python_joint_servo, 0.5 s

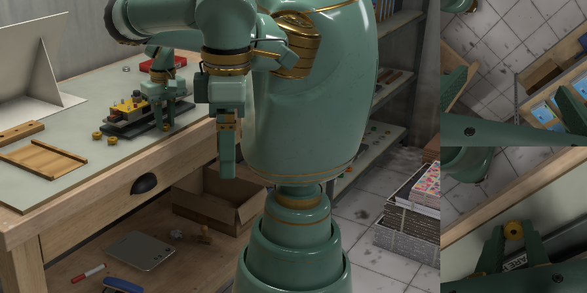R joints 110 22 -121 122 -114 73 -47, 352 -79 35, 0 0 -100, 82 58 0, 24. L joints 112 15 67 111 24 128 3, 184 577 276, 0 0 -100, 0 100 0, 110. Torso joints 330. Base. Camera 181 1317 638, 2 -90 -43, -100 -1 -1
right.servo_j([1.915, 0.381, -2.106, 2.138, -1.995, 1.272, -0.818])
right.gripper.move(0.024)
left.servo_j([1.951, 0.263, 1.172, 1.938, 0.422, 2.227, 0.060])
left.gripper.move(0.110)
torso.move(0.330)
base.move(0.000, 0.000, 0.000)

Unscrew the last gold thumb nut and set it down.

right.servo_j([1.909, 0.381, -2.108, 2.134, -1.999, 1.268, -0.818])
right.gripper.move(0.035)
